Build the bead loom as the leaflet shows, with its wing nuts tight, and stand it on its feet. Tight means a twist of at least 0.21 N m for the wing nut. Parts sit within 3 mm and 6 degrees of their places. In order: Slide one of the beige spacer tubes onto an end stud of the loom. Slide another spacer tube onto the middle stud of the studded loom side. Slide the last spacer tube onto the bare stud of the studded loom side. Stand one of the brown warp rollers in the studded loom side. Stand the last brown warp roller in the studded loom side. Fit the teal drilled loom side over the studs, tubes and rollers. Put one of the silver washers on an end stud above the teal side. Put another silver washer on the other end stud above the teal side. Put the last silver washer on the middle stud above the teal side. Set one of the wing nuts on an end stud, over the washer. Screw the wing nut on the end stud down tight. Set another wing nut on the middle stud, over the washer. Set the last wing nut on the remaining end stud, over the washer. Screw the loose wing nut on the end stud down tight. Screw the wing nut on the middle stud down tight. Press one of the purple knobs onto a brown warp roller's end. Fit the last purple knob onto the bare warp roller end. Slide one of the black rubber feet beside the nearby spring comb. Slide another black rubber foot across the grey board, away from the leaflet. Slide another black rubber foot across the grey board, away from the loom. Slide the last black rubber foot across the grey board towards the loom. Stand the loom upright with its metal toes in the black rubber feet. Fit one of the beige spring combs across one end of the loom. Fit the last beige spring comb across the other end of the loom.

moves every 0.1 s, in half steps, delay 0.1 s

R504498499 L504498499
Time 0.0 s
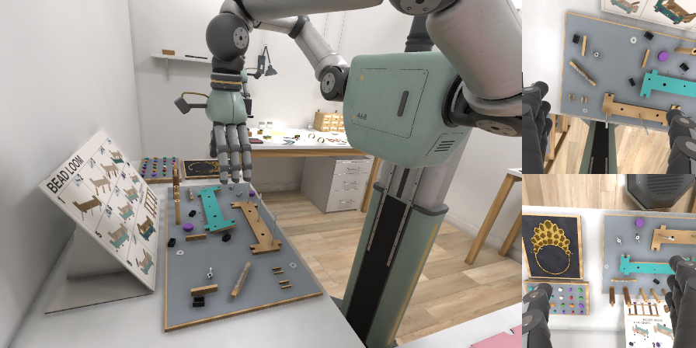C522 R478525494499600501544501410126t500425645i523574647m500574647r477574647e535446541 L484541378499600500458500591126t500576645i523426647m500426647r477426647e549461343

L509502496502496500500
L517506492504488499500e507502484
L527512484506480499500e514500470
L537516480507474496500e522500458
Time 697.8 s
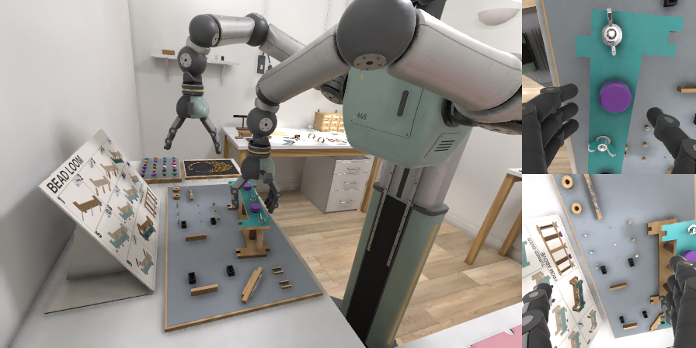C522 R453550434500600499599500513126t500424645i523574647m500574647r477574647e493460495 L503583408500600500402500480073t500551645i523460647m500460647r477460647e539479352

L502502500t500490500
Lt500499500m500503500
Lt500489499i500508499m500508499r500508499
L504498499t500499500i500501500m500501500r500501500
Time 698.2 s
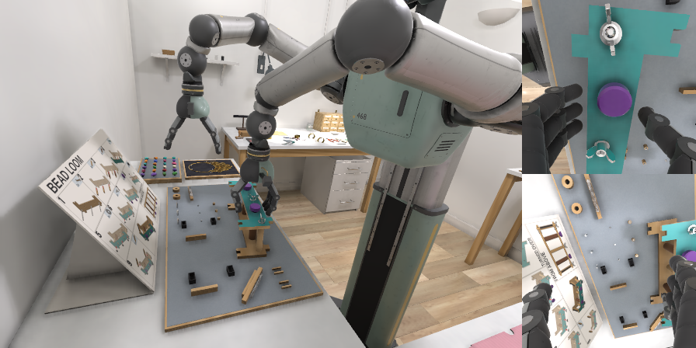C522 R453550434500600499599500513126t500424645i523574647m500574647r477574647e493460495 L503584408500600500402500480062t500543646i523463647m500463647r477463647e539479352

Lt500496500i500503500m500502500r500503500
Lt500495500i500504500m500504500r500504500
L503496497t500493500i500505500r500505500
Lt500495500i500505500m500505500r500505500
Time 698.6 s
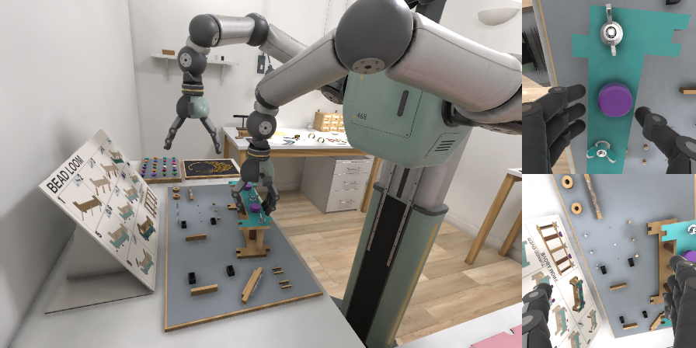C522 R453550434500600499599500513126t500424645i523574647m500574647r477574647e493460495 L503584408500600500402500480055t500538645i523466647m500466647r477466647e539479352

Lt500494500i500504500m500504500r500504500
Lt500496499i500502500m500502500r500502500
L502500500t500485496i500507498m500507498r500507498
Lt500477493i500512497m500512497r500512497
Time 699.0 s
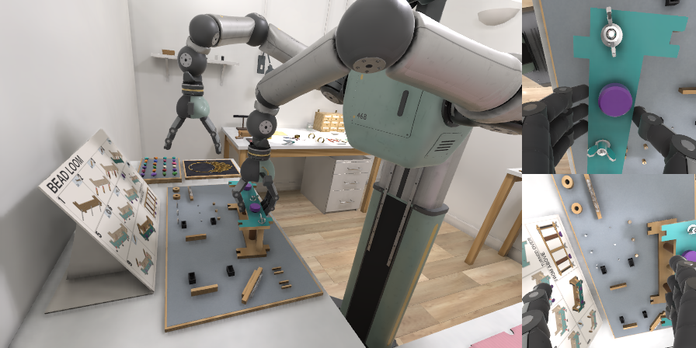C522 R454549434500600499599501513126t500424645i523574647m500574647r477574647e493460495 L503583408500600500402500480045t500533645i523471647m500471647r477471647e539479351

Lr500512497
Lt500483495r500510498
Lt500486496i500508499m500508499r500508499
Lt500491499i500507499m500507499r500507499
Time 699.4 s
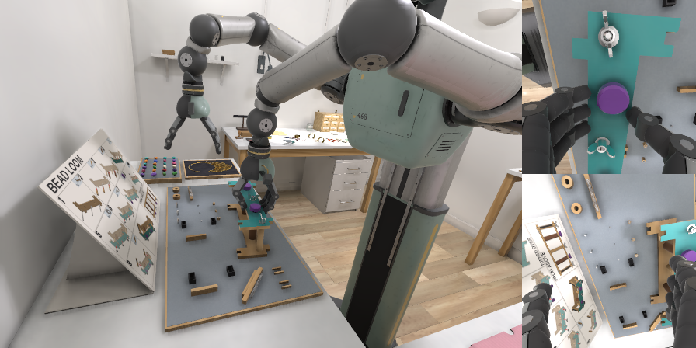C522 R454549434499600499599501513126t500424645i523574647m500574647r477574647e493460495 L503581408499600500402499480030t500523642i523475645m500475645r477476645e540477351

Lt500496501i500502501m500502501r500501501
Lt500498501i500500501m500500501r500500501
Lt500500501i500499501m500499501r500499501
L504520499t500503501i500499501m500499501r500499501
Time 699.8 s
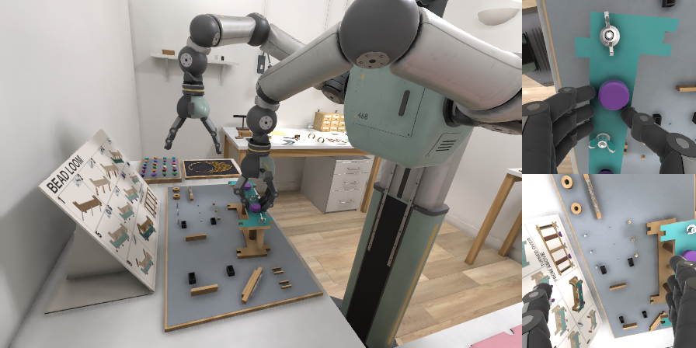C522 R454550434500600499599501513126t500424645i523574647m500574647r477574647e493460495 L503581408500600500402500480029t500522643i523476646m500476645r477476645e540477352

L504516499i500499501m500499501r500499501
L504510499t500503501i500500501
L503504497t500503501
L502498498
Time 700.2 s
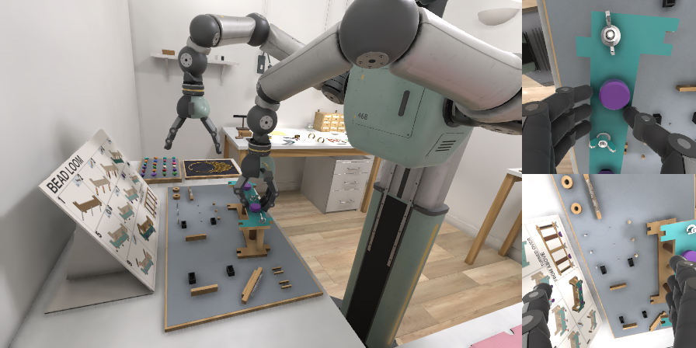C522 R454550435500600499599501513126t500424645i523574647m500574647r477574647e493460495 L503581408500600500402500480035t500525644i523473647m500473646r477473646e540477352

L502490498i500500499r500499500
L502486498m500499500
Lt500502501i500499500
hold
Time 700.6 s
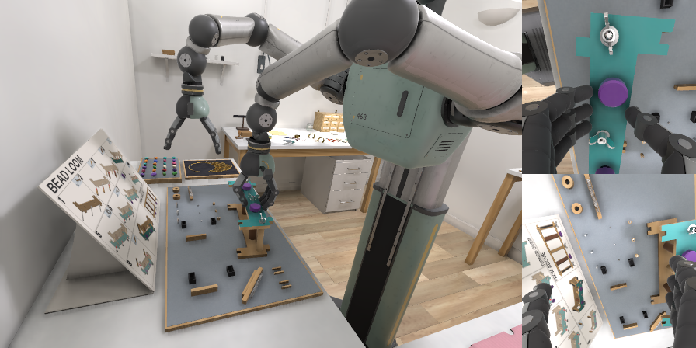C522 R453550434500600499599500513126t500424645i523574647m500574647r477574647e493460495 L503579408500600500402500480036t500527644i523474646m500474646r477473646e540476351

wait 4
L502498500
hold
L502500500
hold
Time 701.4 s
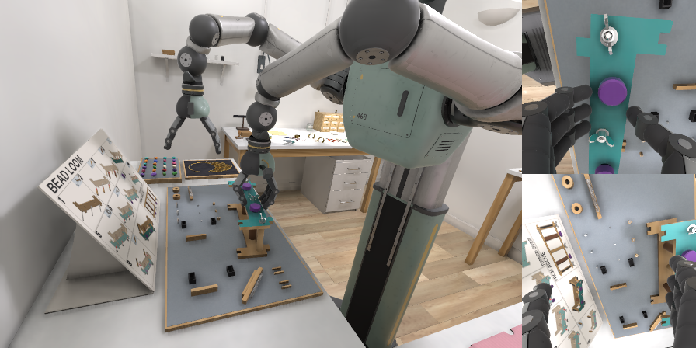C522 R453549434500600499599500513126t500424645i523574647m500574647r477574647e493460495 L503579408500600500402500480039t500529645i523473647m500473646r477473646e540476351

hold
L502496502501500496500t500502500i500498500m500498500r500498500
L500494508502498491500t500505500i500495500m500495500r500495500
L498496521t500509500i500492500m500492500r500492500
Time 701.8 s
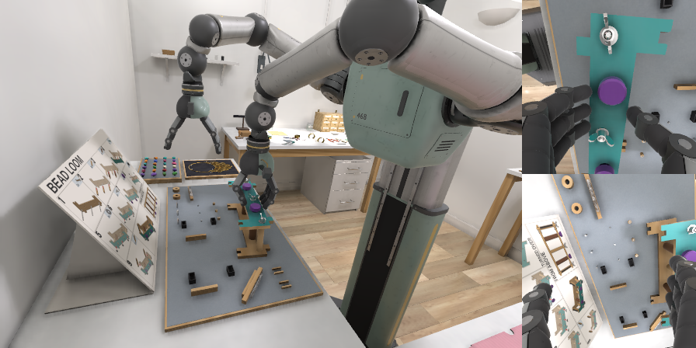C522 R453549434500600499599500513126t500424645i523574647m500574647r477574647e493460495 L502578409503600500402503479042t500530645i523471647m500471646r477471646e540476352

L497498531t500510500i500490500m500490500r500490500
L496502536t500508500
L496506536
L497514523
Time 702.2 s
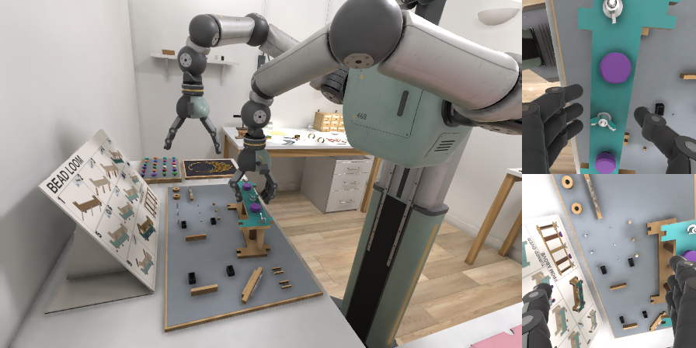C522 R453550435500600499599500513126t500424645i523574647m500574647r477574647e493460495 L501579416504600500402504479060t500539645i523462647m500462646r477462646e538478359

L500520510
L502520502
L502516500
L502510500
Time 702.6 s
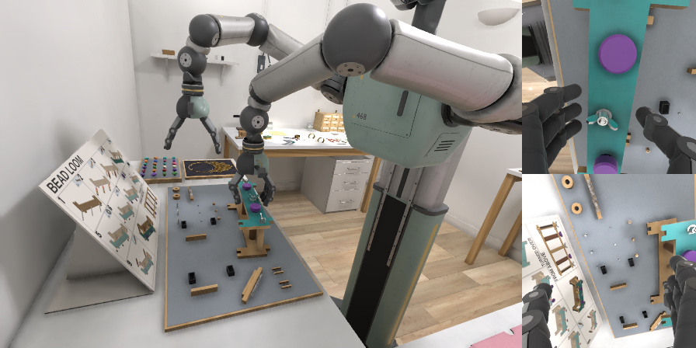C522 R453550434500600499599500513126t500424645i523574647m500574647r477574647e493460495 L500583418504600500402504479061t500540645i523461647m500461646r477461646e537481361

hold
hold
hold
L503500497t500498500i500502500m500502500r500502500
Lt500495500i500505500m500505500r500505500
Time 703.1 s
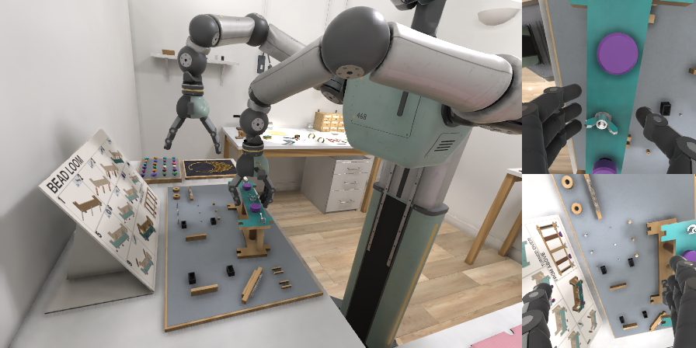C522 R453550435500600499599500513126t500424645i523574647m500574647r477574647e493460495 L500584418504600501402504479061t500540645i523461647m500461646r477461646e537481361

hold
L502500500t500495500i500505500m500505500r500505500
Lt500495500i500505500m500505500r500505500
Lt500498500i500501500m500501500r500501500
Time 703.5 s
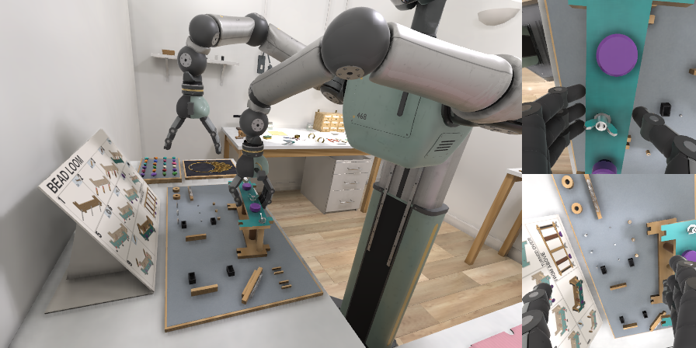C522 R453550434500600499599500513126t500424645i523574647m500574647r477574647e493460495 L500584418504600501402504479050t500535645i523467647m500467646r477467646e537481361

Lt500492499i500504500m500503500r500503500
Lt500498500i500502500
Lt500494499i500503500m500503500r500503500
Lt500499500i500501500m500501500r500501500
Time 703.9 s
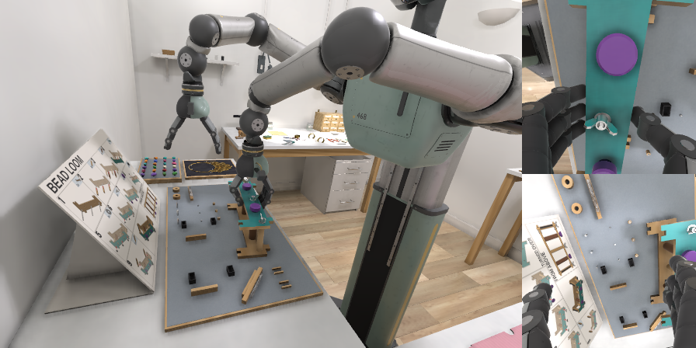C522 R453549434500600499599500513126t500424645i523574647m500574647r477574647e493460495 L500584418504600501402504479046t500532645i523469647m500468647r477468647e537481361

Lt500496500i500502500m500502500r500502500
L503498497t500493498i500504499m500504499r500504499
L503496497t500494499m500503499r500503499
L503492497t500497499
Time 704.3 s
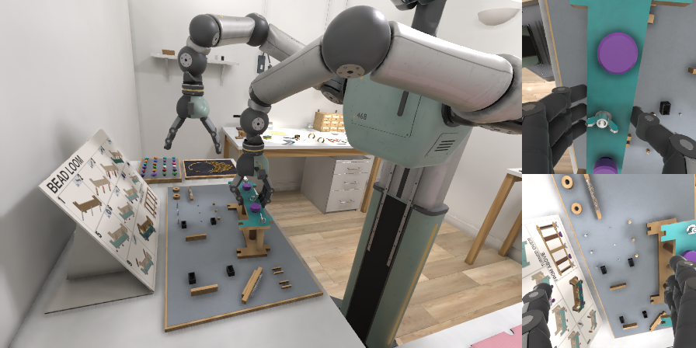C522 R453550435500600499599500513126t500424645i523574647m500574647r477574647e493460495 L500583418503600500402503479042t500529645i523470647m500470646r477470646e537481361

L503490497t500499500i500502500m500502500
L503490497t500499500m500502500r500502500
L502490498
L502494498t500498500
